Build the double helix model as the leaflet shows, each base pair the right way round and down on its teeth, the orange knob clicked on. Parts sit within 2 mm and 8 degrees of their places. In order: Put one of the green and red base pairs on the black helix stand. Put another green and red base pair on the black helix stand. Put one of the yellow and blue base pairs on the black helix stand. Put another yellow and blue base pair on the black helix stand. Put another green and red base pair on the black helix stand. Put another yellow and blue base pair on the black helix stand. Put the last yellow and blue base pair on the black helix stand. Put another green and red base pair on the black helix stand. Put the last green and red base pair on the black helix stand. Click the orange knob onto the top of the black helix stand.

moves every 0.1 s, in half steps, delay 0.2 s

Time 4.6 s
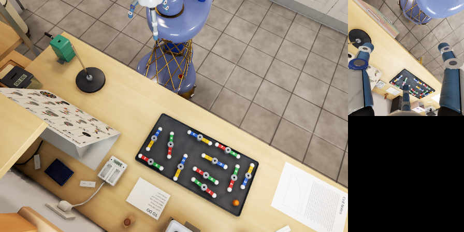C568 R485660417498600499596502473142t500418647i571541647m429541647e504589496

hold
R500494500
R500480500e500482500
R500464500e500464500
R500452500e500456500
R500450500e500458500
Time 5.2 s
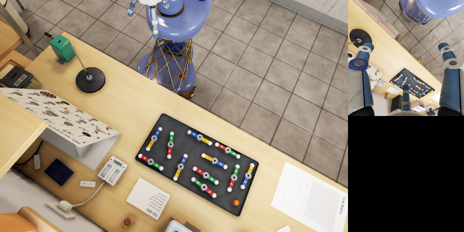C568 R485656417498600499596502473142t500418647i571541647m429541647e504586496

R500454500e500458500
R500458500e500458500
R500464500e500458500
R500474500e499462498
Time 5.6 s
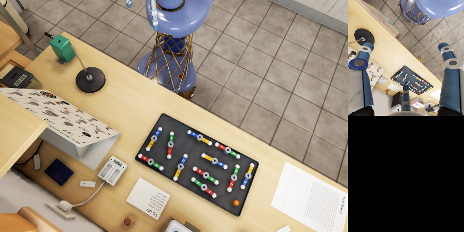C568 R485646417498600499596502473142t500418647i571541647m429541647e504577496

hold
hold
R500500500
hold
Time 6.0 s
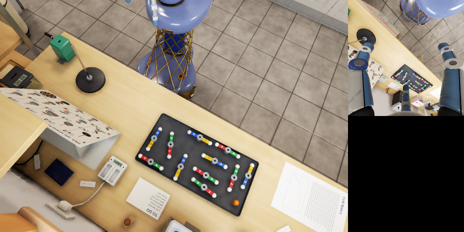C568 R485643417498600499596502472142t500418647i571541647m429541647e504572496

hold
hold
B504503500
B510506500
B516510500
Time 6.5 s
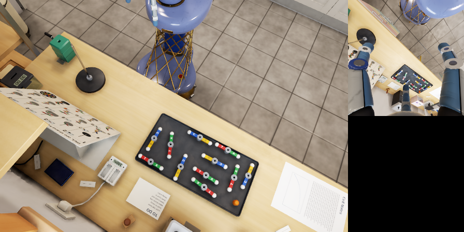C568 R485643417498600499596502472142t500418647i571541647m429541647e504572495

B521514500
B527517499
B532520499
B536523500
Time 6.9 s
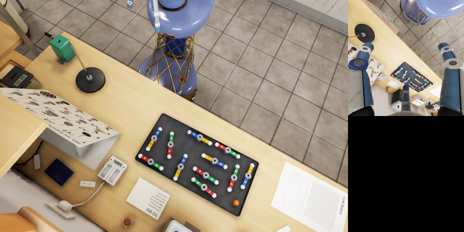C568 R489643407498600499596502472142t500418647i571541647m429541647e507572486

B539526500
B543528499
B545529499
B547530500
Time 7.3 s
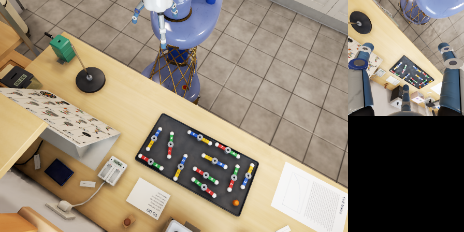C568 R494643388498600499596502472142t500418647i571541647m429541647e513572467

B549531500
B549531499
B549531499
B548531499
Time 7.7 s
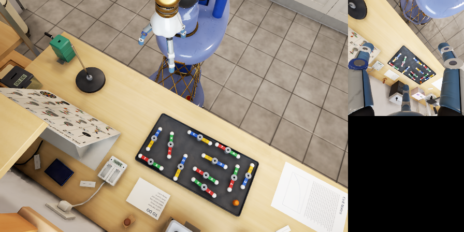C568 R501643364498600499596502472142t500418647i571541647m429541647e520572444

B546529499
B543527500
B540526500
B536524499
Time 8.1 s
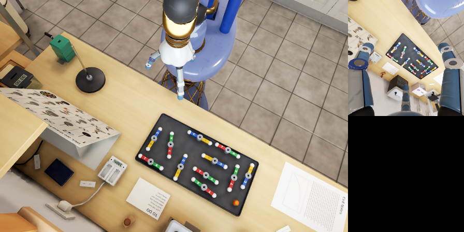C568 R508643342498600499596502472142t500418647i571541647m429541647e527572421

B532521499
B527517500
B522514500
B517511500
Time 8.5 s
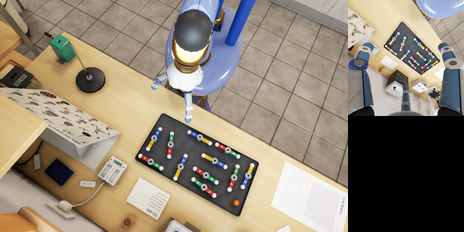C568 R513643326498600499596502472142t500418647i571541647m429541647e532572405

B511507500
hold
hold
hold
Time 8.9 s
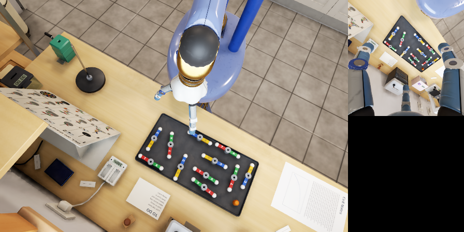C568 R515643320498600499596502472142t500418647i571541647m429541647e533572400

hold
R503508493t500502500i498499500m502499500
R508516487500502500500t500508500i493496500m507496500
R514530474500508500500t500512500i490494500m510494500
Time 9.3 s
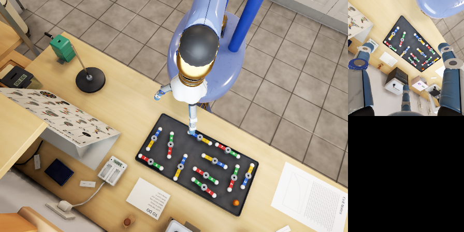C568 R515643320498600499596502472142t500419647i570540647m430540647e533572399

R519540466498514501500t500511500i491495500m509495500
R521546462496522501500t500508500i491495500m509495500
R522548461496530501500t500506500i491495500m509495500
R521546462497536502500t500505500i491495500m509495500
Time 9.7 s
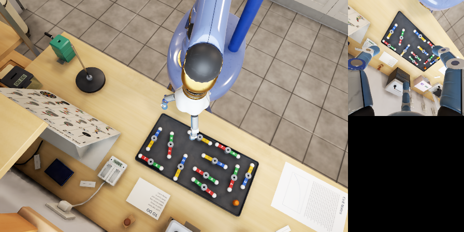C568 R518651314497600499593502462119t500433647i558534647m442534647e532573393

R522544464495538503500t500506500i491495500m509495500
R523542466494538502500t500507500i491495500m509495500
R523544466494538502500t500507500i491494500m509495500
R522544464495538503500t500508500i490494500m510494500
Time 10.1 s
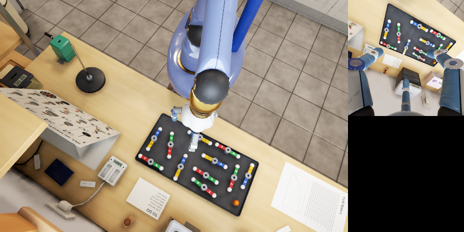C568 R523661306495600497579502438097t500440647i547527647m453527647e531574385

R521544462495536503500t500508500i490494500m510494500
R520542465497536502500t500508500i489494500m510494500
R521542467497538502500t500508500i489494500m511494500
R521542467496538505500t500511499i489494499m511494499
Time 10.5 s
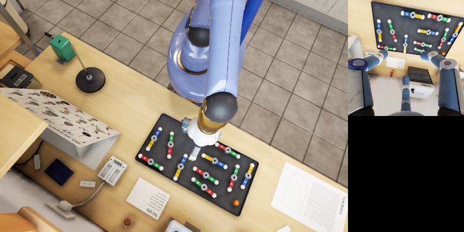C568 R527671298492600497559502419072t500450647i535520647m464521647e532576376

R520544465496538505500t500512499i490494499m511494499
R522544461498538504500t500512500i495497500m505497500
R522544461498538504500t500512500i496498500m504497500
R525542465498536504500i499500500m500499500
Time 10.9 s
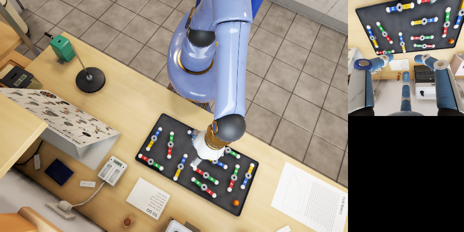C568 R532680291488599498533502406044t500464646i524514647m476514647e534581365

R522542469498536504500t500507497i487493495m513493495
R521544467498538504500t500501500i499499500m501500500
R521544467498538504500t500503500i496497499m504498499
R520542465499536506500t500512496i489493494m512493494
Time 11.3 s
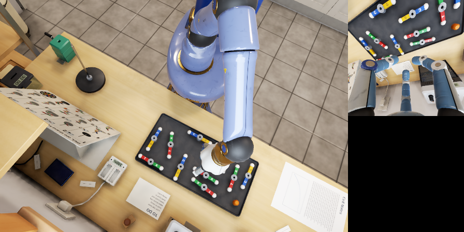C568 R537690283485599501506502400027t500474645i517510645m483510645e538588354

R519542464499536506500t500501501i504502501m497502501
R522544461499538506500i507504503
R522544461499538506500
R522546464499536503500
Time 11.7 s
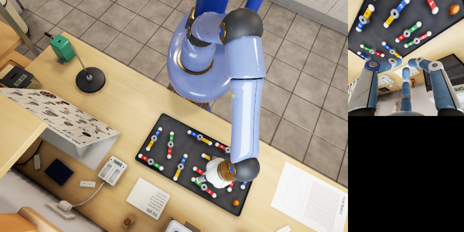C568 R541699275482598506477502403027t500477646i518510645m483510645e544598343

R521548467499536503500
R521550467501536504500
R522552464501534504500
R520554465499526503500
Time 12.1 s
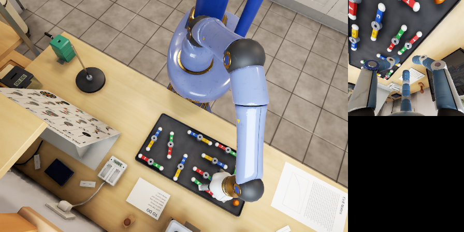C568 R546709268481597513452502412034t500475647i521512647m479512646e549611333

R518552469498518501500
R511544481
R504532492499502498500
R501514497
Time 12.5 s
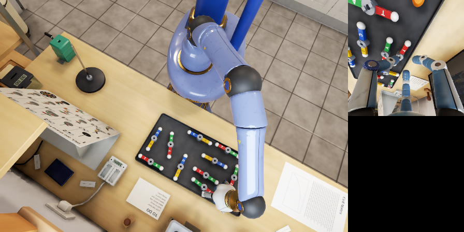C568 R550720262482597516439501420034t500475647i521512647m479513646e552625326

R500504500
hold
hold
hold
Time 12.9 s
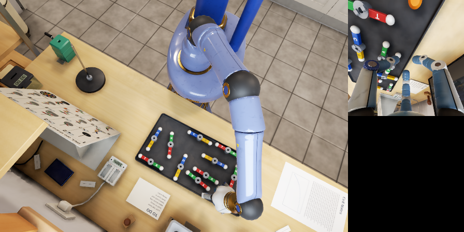C568 R550722262482597515439502420034t500475647i521512647m479513646e552626326

R494496506
R488492515
R479486526500502500500
R473486532
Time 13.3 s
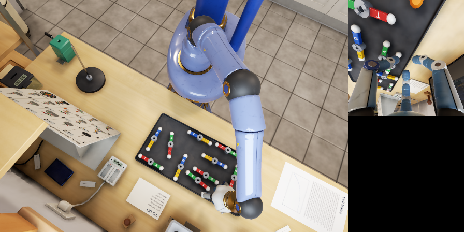C568 R549722263482597515440501420034t500475647i521512647m479513646e551624327

R476498530501502502500
R483512521501502502500
R490522511
R496522505
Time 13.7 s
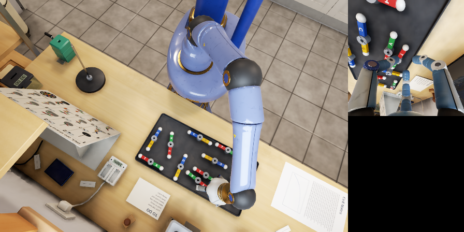C568 R544721269482597516438501421034t500475647i521512647m479513646e550618329

hold
hold
R500500500
hold
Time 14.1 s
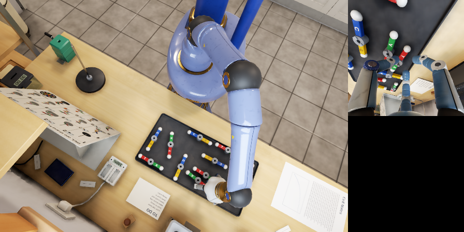C568 R544724270482597516438501421034t500475647i521512647m479513646e550619329

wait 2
R499492503
R496484505500502500500
R494480509
R492482510
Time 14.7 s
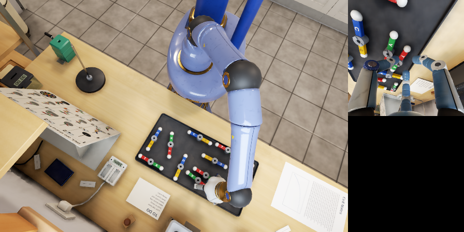C568 R544723270482597516438501422034t500475647i521512647m479513646e550617329

R493496507
R495512503
R498522501500502500500
R500520500
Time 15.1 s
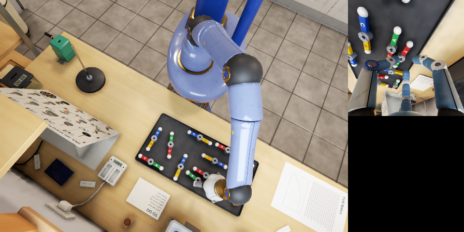C568 R542721272482597516437501422034t500475647i521512647m479513646e549616330

R500512500
hold
hold
hold
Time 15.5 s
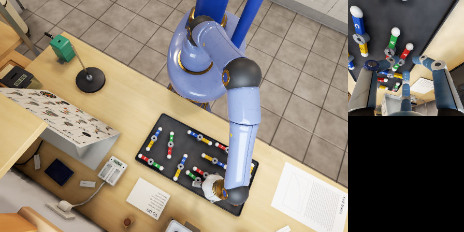C568 R542725272482597516437501423034t500475647i521512647m479513646e549617329

hold
R499508503
R499518503500498500500
R499530503
R498536501
R499528498
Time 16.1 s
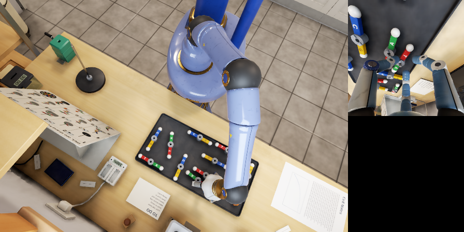C568 R542727272482597516437501422034t500475647i521512647m479513646e549619328

R500518500t500503500i497499500m502499500
R500510500t500506500i495498500m503498500
R500506500i495497500m504498500
Rt500504500m504498500
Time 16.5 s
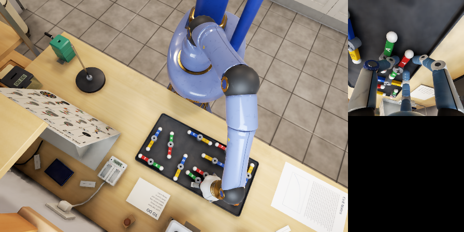C568 R542733272482597516437501422031t500476647i520512647m480512646e549622327

Rt500505498i494496498m505497498
Rt500512494i486491492m513492493
Rt500518490i478487486m520488487
Rt500514493i486490491m513491492
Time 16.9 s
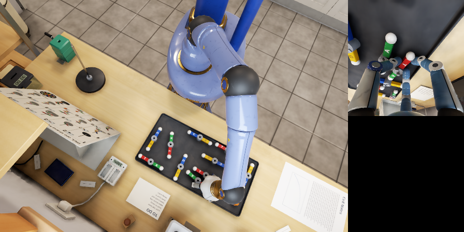C568 R542733272482597516437501422020t500482646i515509646m485510645e549622327

Rt500514493i495492496m506492496
Rt500515493i497491497m504491497
hold
hold
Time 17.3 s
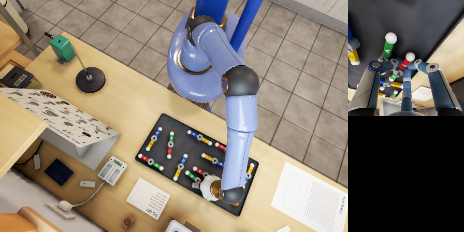C568 R542734272482597516437501422009t500483645i506508642m493508642e549622327

hold
R500490500i496490496m503490496
R498478501
R497458502i497489496m502489496
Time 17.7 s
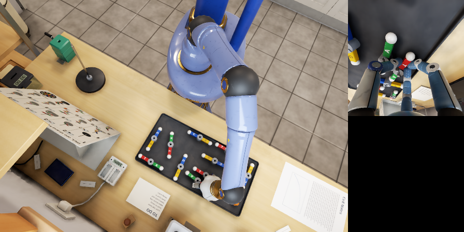C568 R542733272482597516437501422009t500483646i507508642m493508642e549622327

R491442508
R478430521t500517491i498489496m502489496
R463424534t500518490i497489496m503488495
R449428546502502499500t500520489i495487495m505487494
